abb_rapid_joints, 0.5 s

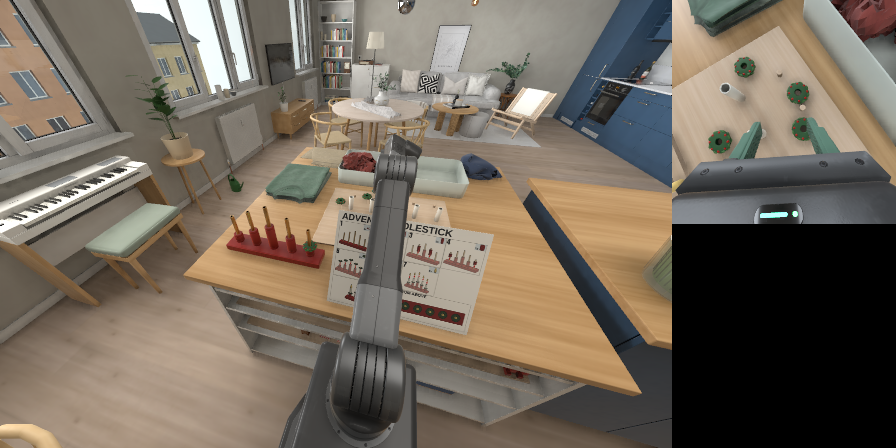R joints -1 69 21 27 77 114, 853 57 116, 21 44 -87, 90 -44 -1, 64. Torso joints 455. Base. Head 15 40. Camera -84 21 666, 74 19 -65, 25 -97 0
MoveAbsJ [-1.3,69.1,21.5,26.7,76.8,114.2], vmax, fine, tool0;
g_MoveTo 64.2;
Set_torso [455.0];
Set_base [0.0,0.0,0.0];
Set_head [14.7,40.1];

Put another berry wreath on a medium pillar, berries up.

MoveAbsJ [-1.7,70.0,24.9,22.7,64.2,130.1], vmax, fine, tool0;
Set_base [-0.1,0.0,0.0];
Set_head [14.5,40.1];
